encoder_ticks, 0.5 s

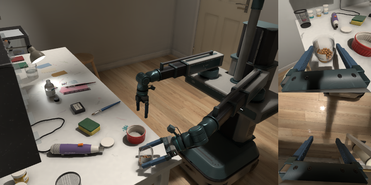R joints 2 63 88 0 -90 -2, 601 -185 646, 0 0 -100, 0 100 0, 80. L joints 14 105 144 56 -46 115, 875 232 787, 82 -41 -41, -45 -89 0, 80. Torso joints 395. Camera 1260 775 1500, -47 -71 -52, -84 54 1
2066,63,88,2048,1024,2030,80,2209,105,144,2681,1522,3359,80,395

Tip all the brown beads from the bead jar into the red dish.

2066,63,88,2048,1024,2030,80,2205,107,145,2667,1521,3371,49,395
